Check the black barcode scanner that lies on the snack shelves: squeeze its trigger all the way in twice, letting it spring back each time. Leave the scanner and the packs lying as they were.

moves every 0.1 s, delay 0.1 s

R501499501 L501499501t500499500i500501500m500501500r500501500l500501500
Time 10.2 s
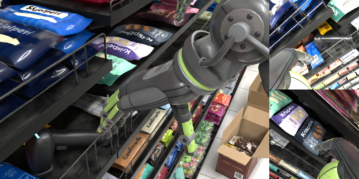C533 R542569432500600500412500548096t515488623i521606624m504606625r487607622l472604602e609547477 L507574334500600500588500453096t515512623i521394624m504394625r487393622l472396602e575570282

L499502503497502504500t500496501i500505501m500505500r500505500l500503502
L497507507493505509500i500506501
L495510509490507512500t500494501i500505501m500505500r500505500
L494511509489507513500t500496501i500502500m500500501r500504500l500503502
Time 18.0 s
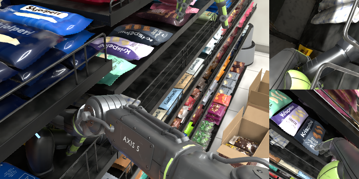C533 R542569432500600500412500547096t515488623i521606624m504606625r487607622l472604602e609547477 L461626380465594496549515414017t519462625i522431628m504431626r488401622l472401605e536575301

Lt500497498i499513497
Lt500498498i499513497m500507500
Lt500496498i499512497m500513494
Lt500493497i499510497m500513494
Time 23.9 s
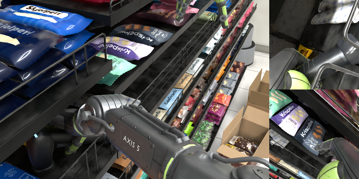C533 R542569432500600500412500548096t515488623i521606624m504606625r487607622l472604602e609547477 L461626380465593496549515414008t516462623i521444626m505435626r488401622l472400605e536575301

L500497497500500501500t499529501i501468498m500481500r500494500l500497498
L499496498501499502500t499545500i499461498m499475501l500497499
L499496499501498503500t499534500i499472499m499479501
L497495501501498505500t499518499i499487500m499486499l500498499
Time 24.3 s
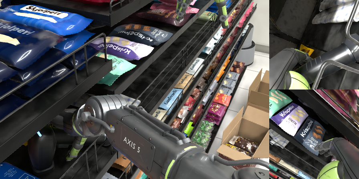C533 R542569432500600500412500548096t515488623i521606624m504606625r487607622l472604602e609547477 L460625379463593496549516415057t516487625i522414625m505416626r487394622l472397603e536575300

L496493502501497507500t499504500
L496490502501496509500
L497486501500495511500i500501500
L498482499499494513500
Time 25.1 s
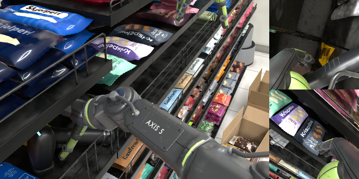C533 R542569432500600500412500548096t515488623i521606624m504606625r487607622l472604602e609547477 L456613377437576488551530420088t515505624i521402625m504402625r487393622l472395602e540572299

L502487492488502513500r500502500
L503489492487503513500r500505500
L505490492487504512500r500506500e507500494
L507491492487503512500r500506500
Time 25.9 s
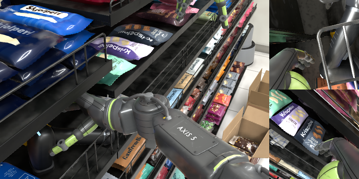C533 R542569432500600500412500547096t515488623i521606624m504606625r487607622l472604602e609547477 L459601367411535472534513407088t515505624i521402625m504402625r488401622l472398604e547575291

L530493482490500506500
L537496479495497501500e528508480
L542498478501495496500e536503480
L542496478506494492500
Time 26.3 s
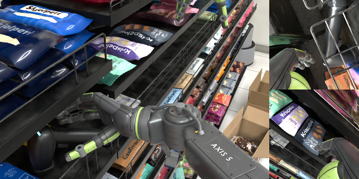C533 R542569432500600500412500547096t515488623i521606624m504606625r487607622l472604602e609547477 L470599359409526468534504406088t515505624i521402625m504402625r488401622l472401605e555578284

L536494479509493489500
L526494484509493489500
L517494490507495491500
L509496495504497494500
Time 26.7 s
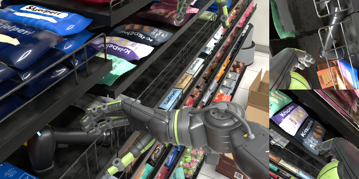C533 R543568432500600500412500547096t515488623i521606624m504606625r487607622l472604602e609547477 L486598349416541464543510410088t515505624i521402625m504402625r488401622l472401605e572576278

hold
hold
hold
hold
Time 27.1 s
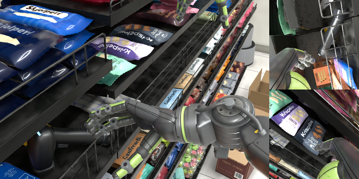C533 R542568432500600500412500547096t515488623i521606624m504606625r487607622l472604602e609547477 L488598347419546464546511412088t515505624i521402625m504402625r488401622l472401605e576574279

hold
L500499501
hold
L500500501
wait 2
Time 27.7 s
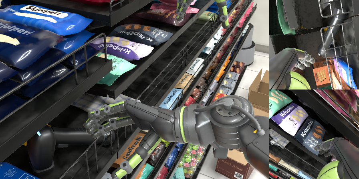C533 R542568432500600500412500548096t515488623i521606624m504606625r487607622l472604602e609547477 L488598347419546464546511412088t515505624i521402625m504402625r488401622l472401605e576574279

hold
hold
hold
hold
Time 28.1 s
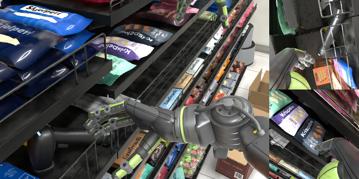C533 R542568432500600500412500548096t515488623i521606624m504606625r487607622l472604602e609547477 L488598347419546464546511412088t515505624i521402625m504402625r488401622l472401605e576574279

hold
hold
hold
hold
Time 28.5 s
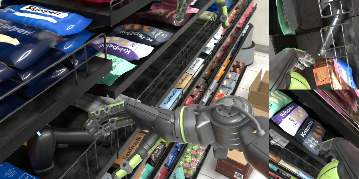C533 R542568432500600500412500548096t515488623i521606624m504606625r487607622l472604602e609547477 L488598347419546464546511412088t515505624i521402625m504402625r488401622l472401605e576574279

done
